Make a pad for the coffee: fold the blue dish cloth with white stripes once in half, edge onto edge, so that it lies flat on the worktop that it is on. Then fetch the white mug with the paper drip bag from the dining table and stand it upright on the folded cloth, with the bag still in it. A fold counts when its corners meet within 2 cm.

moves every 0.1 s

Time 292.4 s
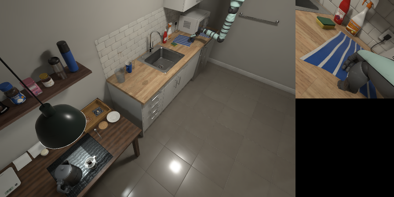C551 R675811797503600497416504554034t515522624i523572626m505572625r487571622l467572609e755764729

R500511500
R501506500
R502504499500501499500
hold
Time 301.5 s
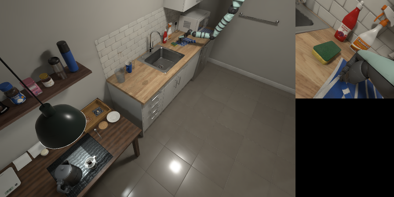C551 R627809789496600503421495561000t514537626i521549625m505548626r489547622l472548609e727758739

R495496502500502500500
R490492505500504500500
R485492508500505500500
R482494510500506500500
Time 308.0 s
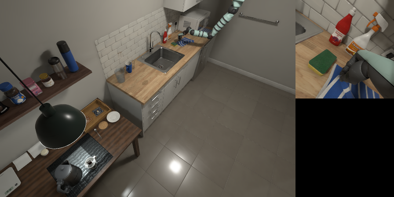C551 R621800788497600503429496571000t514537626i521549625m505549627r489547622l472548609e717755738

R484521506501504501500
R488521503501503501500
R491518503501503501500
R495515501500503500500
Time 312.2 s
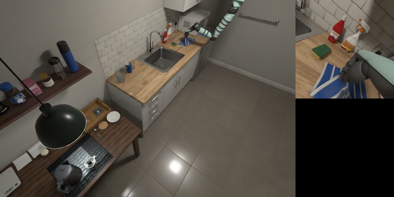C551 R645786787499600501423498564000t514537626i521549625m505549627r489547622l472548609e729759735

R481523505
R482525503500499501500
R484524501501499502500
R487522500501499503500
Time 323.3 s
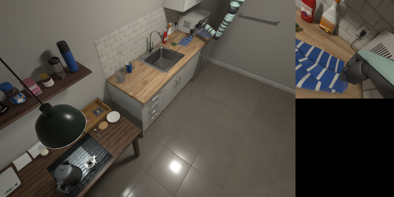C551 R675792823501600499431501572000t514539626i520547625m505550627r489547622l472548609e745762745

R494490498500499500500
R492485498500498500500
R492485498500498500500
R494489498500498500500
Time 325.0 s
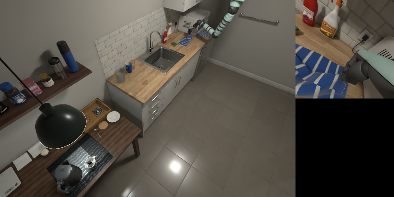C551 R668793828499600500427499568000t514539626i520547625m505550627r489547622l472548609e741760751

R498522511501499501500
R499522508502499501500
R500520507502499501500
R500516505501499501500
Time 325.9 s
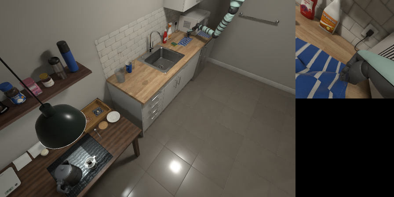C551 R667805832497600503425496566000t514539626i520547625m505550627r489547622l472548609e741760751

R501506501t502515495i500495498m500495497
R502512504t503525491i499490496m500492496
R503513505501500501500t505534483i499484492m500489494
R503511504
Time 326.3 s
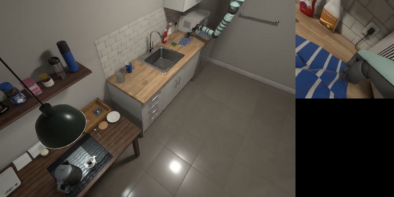C551 R668808833497600503425496566000t514540625i520547624m505551626r489547622l472548609e741760751

R502507501t504523489i499494497m500496496r499506500l499505500
Rt502500498i501509501m500510500r499515501l496517502
Rt501486499i502518501m500516499r498519501l496517500
Rt501481500i502519500r498517500l497516499
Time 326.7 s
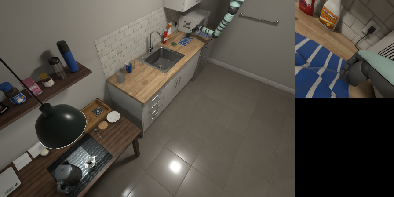C551 R668811834496600503425495566002t515539623i521555625m505559626r488560623l469562611e742760751

Rt500484501m500511500
Rm500505500
Rt500499500
hold
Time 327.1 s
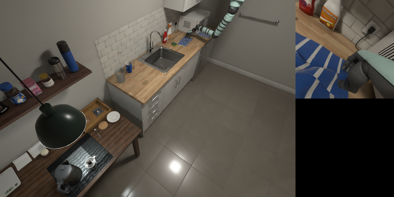C551 R668811834496600503425495566029t515525624i522569625m505569625r487570622l467570609e742760751

hold
R500500501
R500499501
R499496501
R500489500
R501484498501500501500
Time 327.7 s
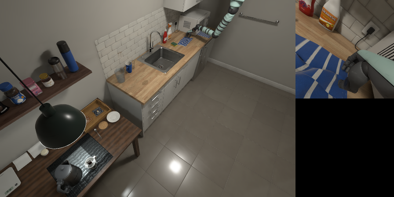C551 R668808834496600504425495566029t515525624i522569625m505569625r487570622l467570609e741760752

R504485490503499503500
R507489480505498506500
R511494473506497508500
R512496471507497509500
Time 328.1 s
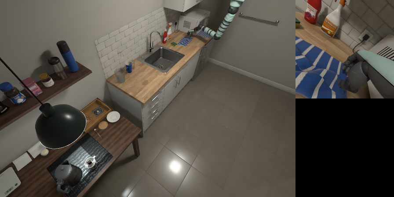C551 R671803827488599510424484563029t515525624i522569625m505570625r487570622l467570609e748762742

R509497476507498508500
R506498483505499506500
R502499492502499503500
hold
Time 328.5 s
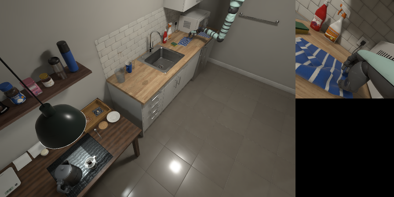C551 R673802819479596517425473560029t515525624i522569625m505570625r487570622l467570609e754764731

hold
R501500500500500500500
R501501499
R500508495
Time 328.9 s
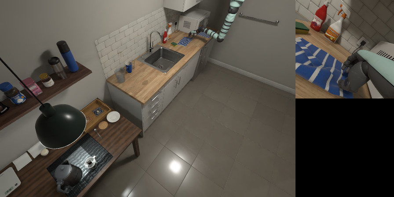C551 R674802819479596517425473560029t515525624i522569625m505570625r487570622l467570609e754764731

R498515492
R493516497
R487514506
R482510512
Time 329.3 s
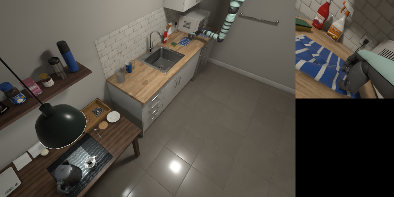C551 R671808818479596517425473560029t515525624i522569625m505570625r487570622l467570609e754764732

R481507512
R481504513
R481502513
R481500513
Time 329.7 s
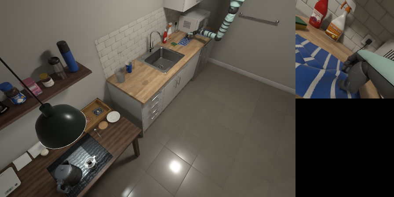C551 R662811824479596517425473560029t515525624i522569625m505570625r487570622l467570609e748763739

R480499513
R481500513
R481500513
R481500513
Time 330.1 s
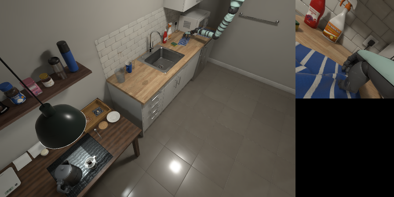C551 R653811830479596517425473560029t515525624i522569625m505570625r487570622l467570609e741761747

R480499514
R480500513
R482498513
R487489509
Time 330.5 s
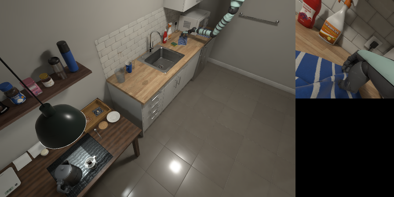C551 R644810836479596517425473560029t515525624i522569625m505570625r487570622l467570609e734757754

R494479503
R506478491
R516481480499499499500
R524488470498498498500
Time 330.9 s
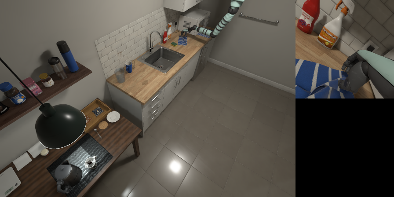C551 R646801833479596516424474560029t515525624i522569625m505570625r487570622l467570609e736759751

R527491467498497498500
R529494465498497497500
R527494468498498498500
R521496474498499498500
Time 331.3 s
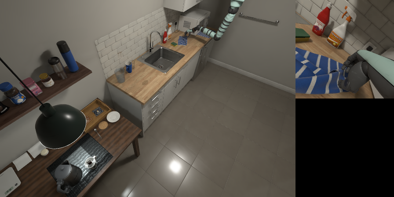C551 R659798818482597513421477557029t515525624i522569625m505570625r487570622l467570609e747763739

R515497482499499498500
R507498491
hold
hold
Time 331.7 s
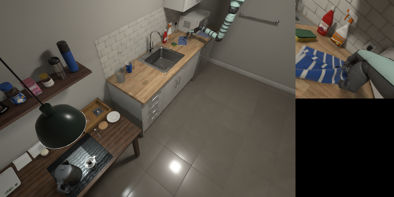C551 R663797813483598512420479557029t515525624i522569625m505570625r487570622l467570609e751763735

hold
hold
R501499508
R503497517499499499500
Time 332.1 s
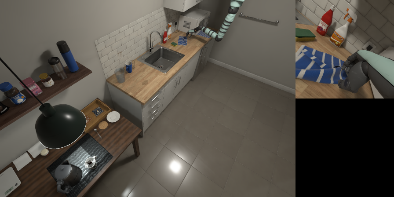C551 R663797815484598512420480557029t515525624i522569625m505570625r487570622l467570609e750763736

R504494528498499498500
R505493536497499497500
R506492542497499496500
R507492544498499496500
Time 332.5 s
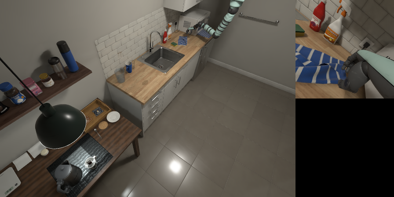C551 R665794829488599508419485556029t515525624i522569625m505570625r487570622l467570609e744760750

R506492542498499497500
R505493537498499497500
R504494529498499497500
R503497518
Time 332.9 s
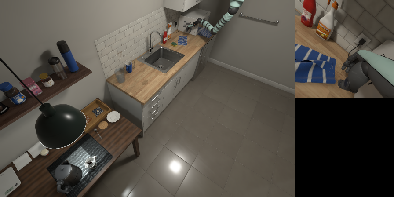C551 R668791846493600505417491555029t515525624i522569625m505570625r487570622l467570609e739754767

R502498509
hold
hold
hold
R495508495499497498500t500501500i500499500m500498500r500497500l500498500
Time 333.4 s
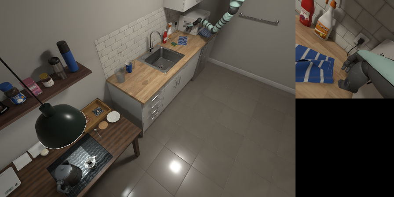C551 R668791848493600505417491555029t515525624i522569625m505570625r487570622l467570609e739752769

R489517489498494496500t500504500i500496500m500495500r501494500l501495500
R485523485497492495500
R484527483496491494500t500504500i500496500m500495500r501494500l501496500
R486525485497492494500t500503500i500496500m500495500l501496500
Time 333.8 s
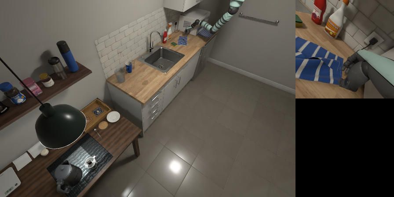C551 R663800841500600500411500545021t515528624i522565625m505564625r488564622l468565609e735751770

R490521489498494496500t500503500i500496500
R495518494499497498500t500503500i500496500
R498516498t500501500i500499500l500499500
R500515499t500507498i500497499m500497499
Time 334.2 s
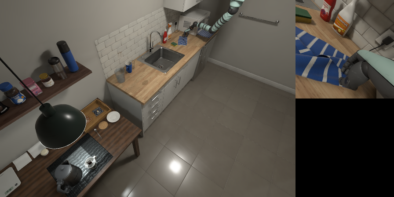C551 R660808838504600498409505540014t515531624i522561625m505561625r488561622l469562609e733751770

R500513500t500502500i500499500m500499500
R500508500t500503500i500498500r500497500l501497500
Rt501506498i500496499m500499499r501494500l501494500
Rt500498500i500501500m500501500r500500499l500499500
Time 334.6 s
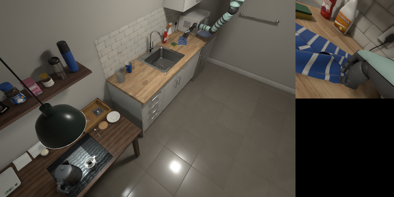C551 R660812838504600498409504540007t515536623i521558625m505559625r488558622l469559609e733751769

Rt500502500i500499500m500499500r500498499l500498500
Rt500501500r500497500l500498500
Rt500504499
Rt500502500m500499500l501497500
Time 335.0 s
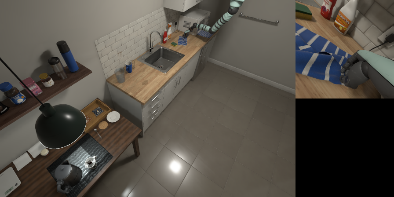C551 R660812838504600498409504540005t516538623i521557625m505558625r489555622l470557609e733751769

Rt500499500
R500501500500499501500t500497501i500501500r500499500
R500501500501499503500
R501501500501500503500
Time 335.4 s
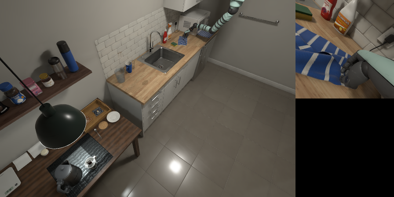C551 R660813838502600499408502540006t515537623i521557624m505557625r489554622l470555609e734751769

Rt500498501
Ri500501501m500501501
hold
hold
R501501499501500500500i500502500r500501500l500501500
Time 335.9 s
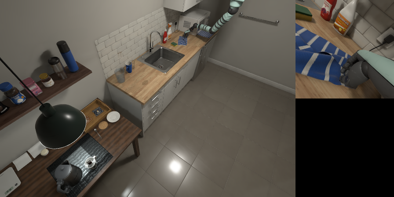C551 R660813838501600500408501540006t516536624i521557625m505557625r489554622l470555609e734751769

R501501499501500501500r500503500l499503500
R502501499t499495500i500505500m500505500r499507500l499505500
R503501499t499497500i500503500m500503500r500505500l499505500
R503501498t499494500i500504500m500506500r499507500l499506500
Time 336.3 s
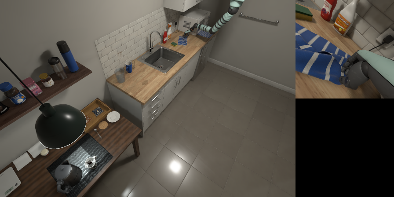C551 R661813838500600500408500540011t515534624i522561625m505560625r488559622l469560609e735752768

R503501498t500495501i500502501m500504501r500503500
R503501498t500492501i501506501m500507501r499506500l499506500
R503500498i500504501m500505501r500502500l499503500
R503501498t500490500i501507500m500508500r500505500l499505500
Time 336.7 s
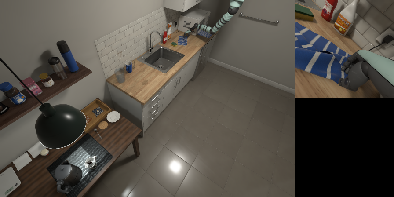C551 R662812837500600500408500540023t515527624i522566626m505566625r488565622l468566609e736753767

R503501499t500495500i500504500m500504500r500501500l500501500
R503501499i501506500m500506500r500504500l499504500
R503501499i501506500m500505500r500503500
R503501499t500497500i501509500m500508500r499506500l499506500
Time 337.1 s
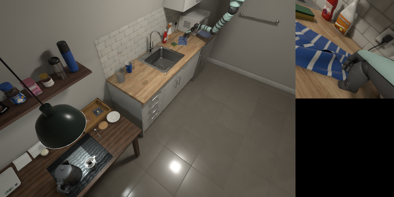C551 R663813837500600500408499540033t515523624i523571625m505572625r487568622l467569609e737753766

R503501498t500499500i501506500m500506500r500503500l499503500
R503501498t500496500i501507500m500507500r500505500l499505500
R503501499
R503501499t500494500i501507500m500507500r499506500l499506500
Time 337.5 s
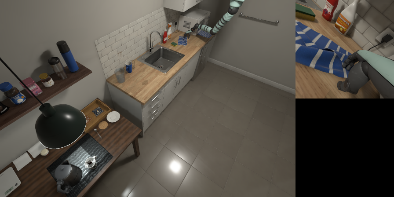C551 R664813836500600500408499540045t515520624i523579625m505580625r487574622l466575609e737754765

R502500498t500497500i500504500m500504500r500503500l499503500
R502500498t500494500i501506500m500506500r500505500l499505500
R502501499t500497500l499503500
R503501499t500494500i501506499m500506500r499506500l499504500
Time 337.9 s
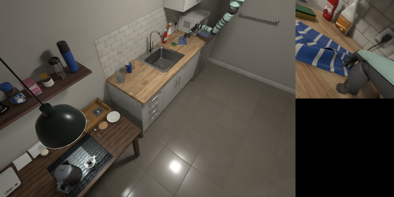C551 R665813835500600500408499540056t515514624i524585625m505585625r486580622l465581609e738754765

R503500499t500497500i500503500m500503501r500503500l499503500
R503500499t500494500i500505500m500505500r500505500l499505500
R503500499t500497500i500499501m500503501r500503500l499503500
R503501499t500495500i500500501m500505500r500505500l499504500
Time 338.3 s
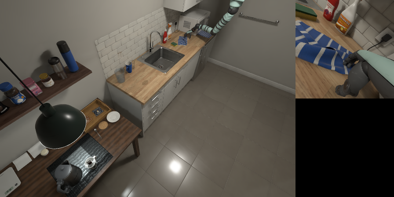C551 R667813835500600500408499540065t515509624i524589625m505590625r486585622l464586609e739755764

R503501499t500497500i500498500m500503500r500503500l500501500
R503501499t500495500i500502500m500505500r500505500l499504499
R503501499t500497500i500501500m500502500r500502500l500501500
R503501498499500499500t500495500i500504500m500504500r500505500l499502500
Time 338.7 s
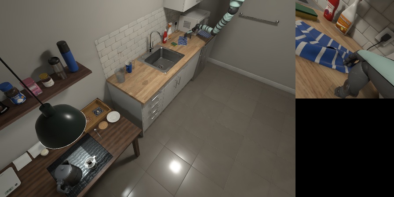C551 R668813834500600500408499540073t515505624i524590625m505594625r485589622l463589609e740755763

R503501498t500498500m500502500r500502500l500501500
R503501499t500495500i501505500m500504501r500505500l499504498
R503501498t500498500m500501501r500502500l499503499
R503501498t501495500i501506500m500503501r500505500l499505498
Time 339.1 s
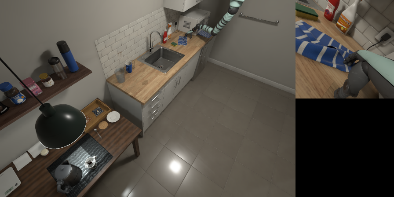C551 R669813834500600500408500540081t514500624i525595625m505598625r485593622l463590609e740756763

R503501498t501493500i500505500m500506500r499507500l499507497
Rt500491499i501505500m500509499r499509500l498507497
Rt500491499i500504500m500512499r499510499l499507497
R500501500i500505499l499507497
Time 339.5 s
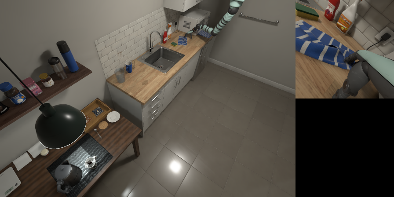C551 R670813834500600500408500540096t515491624i526603625m505608625r484603622l461598605e741756762

Rm500506500
Rm500502500
Rm500499500
Rm500497500
R503500497500500499500m500496501
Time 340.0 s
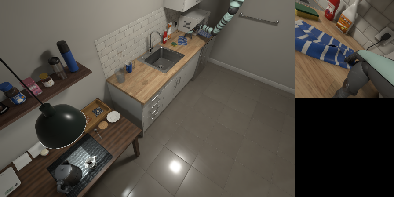C551 R670813833500600500408500540096t515488623i526606624m505611624r484607621l460602603e741756763

R509500494m500496501
R516501490499500499500m500496501
R522501487m500496501
R525501485m500495501
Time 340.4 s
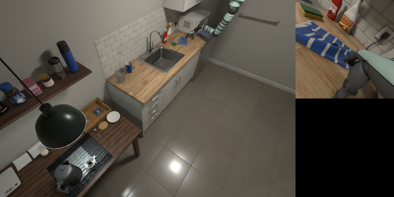C551 R678812829501600499408501540096t515488623i526606624m505609625r484607621l460602603e744758758

R525501485m500495501
R525501485
R525502484m500496500
R522502486
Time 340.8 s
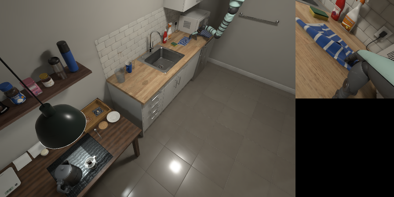C551 R689812822501600500408501540096t515488623i526606624m505606625r484607621l460602603e750761751

R517501490t500505501i500499500r500498500
R510495495t500508501i500496501m500496500r500495500l501497502
R503486499t500508501i500495501m500494500r501494500
R495480506500502499500i499493500m500494500r501494500
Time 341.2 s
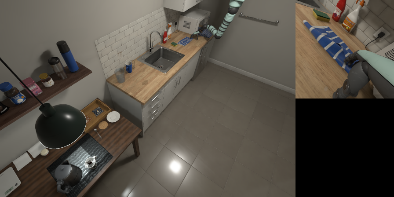C551 R692808821502600499408502540089t515496624i525601625m505601625r484601621l461599605e751761749

R490479513500505499500t500501500i500495500m500499500r501494500l501497501
R483484521500509500500t500506501i500497501m500498501r501494500l501495502
R478491529500513500500t499500500i500499500m500497500r500498500l500499500
R476495531500515500500t500499500l500499501
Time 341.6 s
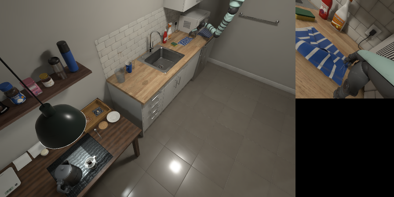C551 R685803829502600499414502552082t515500625i525597626m505598625r485595621l462595606e748759755

R476496531500514501500
R481497525500512500500
R487498519501509500500
R493499510501505500500
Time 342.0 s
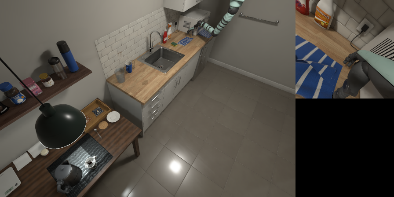C551 R676801841501600498426502567084t515497625i525596625m505596625r485596621l462595607e742757759

R498500504
hold
hold
R495504494i500498500m500499500r500498500
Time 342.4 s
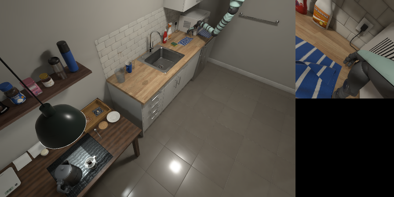C551 R676801841501600499426502568084t515497625i525596625m505596625r485596621l462595607e741757760

R490509488500499499500t500504500i500495500m500495500r500495500l501497501
R487513485499497499500i499494500m500495500r501494500l501496502
R488514486499497499500t500504500i499494500m500495500r501494500
R492514490t500504500m500495500l501497501
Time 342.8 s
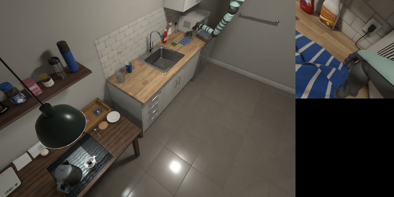C551 R671807835503600497424504565073t515501625i524589625m505591625r485589621l463591608e740758756

R496514495t500504500l501496501
R499513499t500501500m500500501
R500512500t500504500i500497500m500499500
R500507500t499500500i500499500
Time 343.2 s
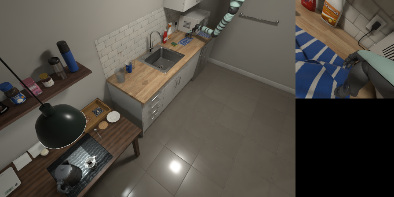C551 R670812834503600498424504565067t515505625i524587625m505588625r486588621l463588609e740758755

Rt500501500i500498500m500499500r500498500l500499500
Ri500501500r500500501
Rt500501500l500499501
R501501499499500499500i500498500m500498500r500498500l501498500
R500501500t500504499i499494500m500495500r500496500l501495500
